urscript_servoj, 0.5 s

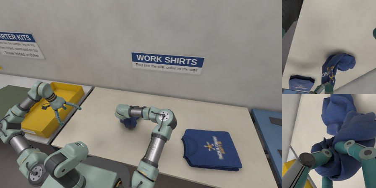R joints 111 17 -107 106 -139 75 79, 593 19 226, 65 19 -74, -76 6 -65, 14, tips 0 7 143, 14 11 146, -19 6 142. L joints 113 71 -79 106 -113 131 54, 408 363 320, 12 -25 -96, 53 84 -15, 142, tips 0 82 147, 71 -41 147, -71 -41 147. Torso joints 321. Base. Camera -83 -312 1045, 72 22 -66, 26 -97 -4
servoj([1.9371, 0.2929, -1.8643, 1.8509, -2.4193, 1.3124, 1.3784]) # right
rq_move(230) # right
set_thumb([0.000, 0.007, 0.143]) # right
set_index([0.014, 0.011, 0.146]) # right
set_middle([-0.019, 0.006, 0.142]) # right
servoj([1.9720, 1.2367, -1.3801, 1.8460, -1.9783, 2.2849, 0.9412]) # left
rq_move(0) # left
set_thumb([0.000, 0.082, 0.147]) # left
set_index([0.071, -0.041, 0.147]) # left
set_middle([-0.071, -0.041, 0.147]) # left
set_torso([0.321])
set_base([0.000, 0.000, 0.0000])

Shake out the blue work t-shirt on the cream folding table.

servoj([1.8458, 0.2839, -1.8841, 2.0014, -2.3970, 1.3821, 1.4616]) # right
rq_move(221) # right
set_thumb([0.000, 0.027, 0.126]) # right
set_index([-0.020, -0.012, 0.118]) # right
set_middle([0.002, -0.001, 0.130]) # right
servoj([1.9822, 1.1903, -1.4334, 1.8736, -2.0524, 2.3387, 0.9682]) # left
set_base([0.000, 0.000, -0.0002])
